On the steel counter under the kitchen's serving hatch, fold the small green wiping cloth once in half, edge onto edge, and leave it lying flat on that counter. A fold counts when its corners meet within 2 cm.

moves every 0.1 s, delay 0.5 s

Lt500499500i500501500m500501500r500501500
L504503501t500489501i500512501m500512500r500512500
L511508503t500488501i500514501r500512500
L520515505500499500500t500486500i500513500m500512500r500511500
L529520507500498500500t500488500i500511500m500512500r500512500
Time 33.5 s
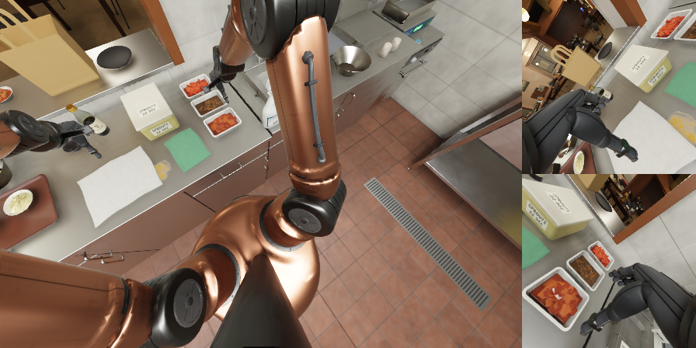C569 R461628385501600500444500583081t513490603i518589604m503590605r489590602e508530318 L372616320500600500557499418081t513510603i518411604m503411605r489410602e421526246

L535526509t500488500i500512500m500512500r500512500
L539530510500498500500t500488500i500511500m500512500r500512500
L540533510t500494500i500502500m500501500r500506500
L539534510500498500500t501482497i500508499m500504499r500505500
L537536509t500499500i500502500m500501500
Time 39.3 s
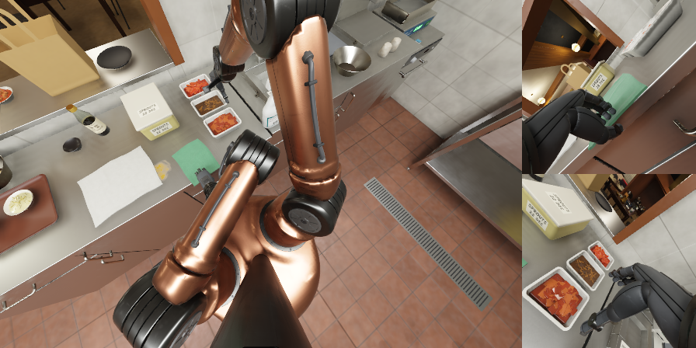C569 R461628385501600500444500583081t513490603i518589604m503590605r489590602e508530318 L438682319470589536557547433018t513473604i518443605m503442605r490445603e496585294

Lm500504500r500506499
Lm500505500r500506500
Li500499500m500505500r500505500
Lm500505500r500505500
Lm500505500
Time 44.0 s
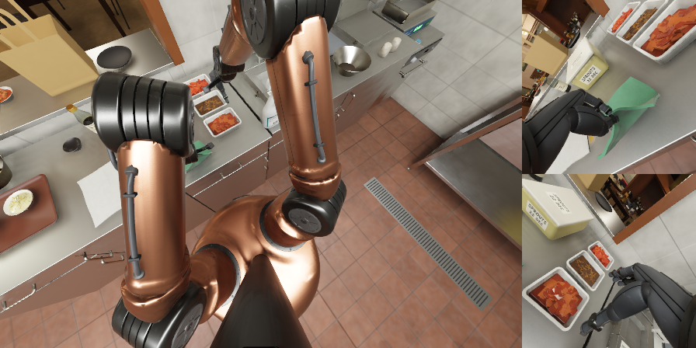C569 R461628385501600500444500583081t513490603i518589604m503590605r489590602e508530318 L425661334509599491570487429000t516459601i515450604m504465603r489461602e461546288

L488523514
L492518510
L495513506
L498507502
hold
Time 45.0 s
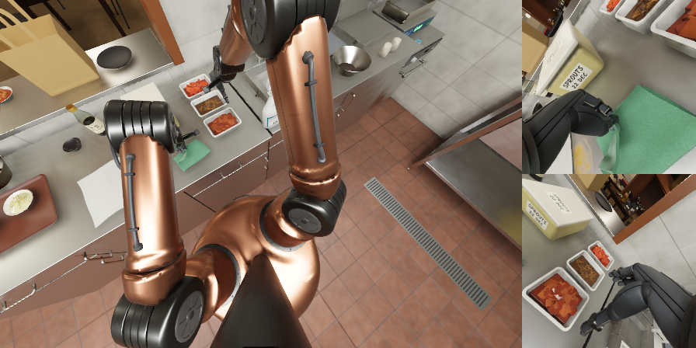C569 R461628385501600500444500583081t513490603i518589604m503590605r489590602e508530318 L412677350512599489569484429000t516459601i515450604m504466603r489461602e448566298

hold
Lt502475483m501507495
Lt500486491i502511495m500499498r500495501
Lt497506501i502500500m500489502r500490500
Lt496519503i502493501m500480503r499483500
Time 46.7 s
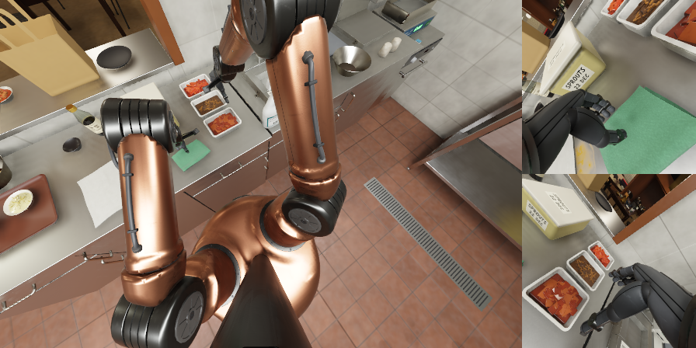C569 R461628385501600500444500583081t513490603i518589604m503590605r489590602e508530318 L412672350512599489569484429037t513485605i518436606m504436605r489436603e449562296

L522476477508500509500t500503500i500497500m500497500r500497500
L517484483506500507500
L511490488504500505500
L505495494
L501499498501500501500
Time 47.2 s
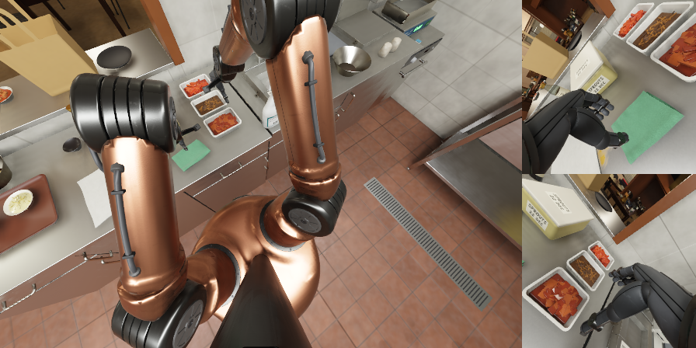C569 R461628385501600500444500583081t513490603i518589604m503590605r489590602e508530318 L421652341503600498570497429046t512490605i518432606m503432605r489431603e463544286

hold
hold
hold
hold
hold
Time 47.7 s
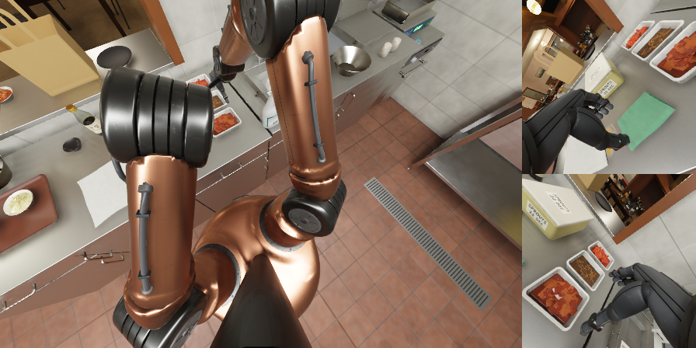C569 R461628385501600500444500583081t513490603i518589604m503590605r489590602e508530318 L426647335494600506570508429050t512492605i518430606m503430605r489429603e474540281

hold
hold
hold
hold
hold
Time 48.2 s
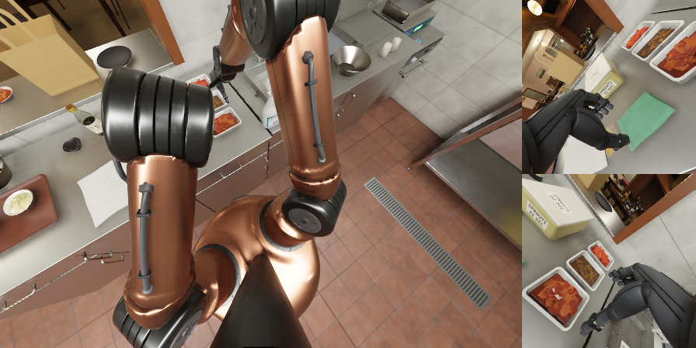C569 R461628385501600500444500583081t513490603i518589604m503590605r489590602e508530318 L426647335494600506570508429050t512492605i518430606m503430605r489429603e474540281

hold
hold
hold
hold
hold
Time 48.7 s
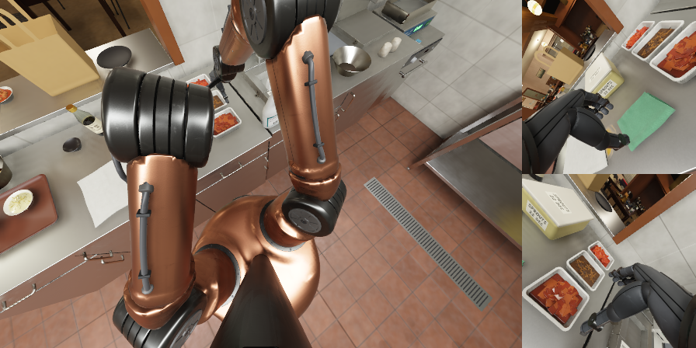C569 R461628385501600500444500583081t513490603i518589604m503590605r489590602e508530318 L426647335494600506570508429050t512492605i518430606m503430605r489429603e474540281

done
